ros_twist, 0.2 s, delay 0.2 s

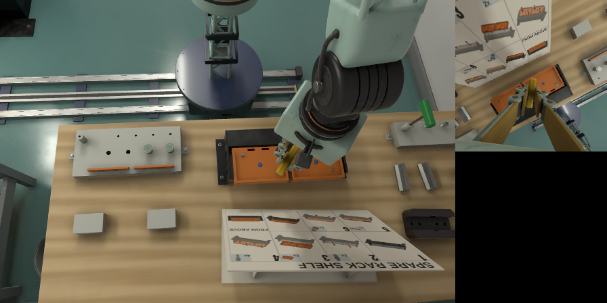R 776 89 199, 0 0 -100, -61 -79 0, 17. Base. Camera 977 -108 871, -32 8 -94, 7 100 6

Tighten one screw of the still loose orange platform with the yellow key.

twist: {linear: {x: -0.001, y: 0.000, z: -0.008}, angular: {x: 0.00, y: -0.01, z: -1.51}}
gripper: {position: 0.000}
cmd_vel: {linear: {x: 0.000, y: 0.000}, angular: {z: 0.00}}
